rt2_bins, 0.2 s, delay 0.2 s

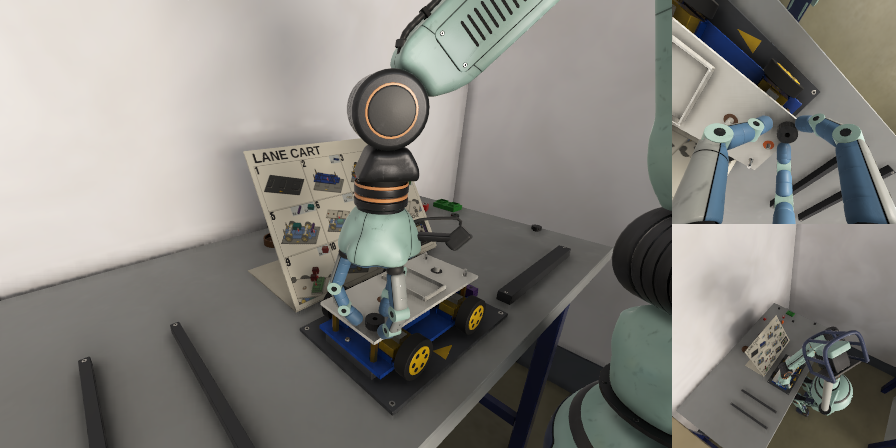R 217 224 95, 0 0 -100, -19 98 0, 31, tips 0 -23 146, 20 12 146, -21 12 147. Base. Camera -20 488 360, 71 -60 -37, -64 -77 0

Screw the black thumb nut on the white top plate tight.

0 128 129 128 128 128 218 199 128 128 128 128 128 128 128 128 128 128 128 128
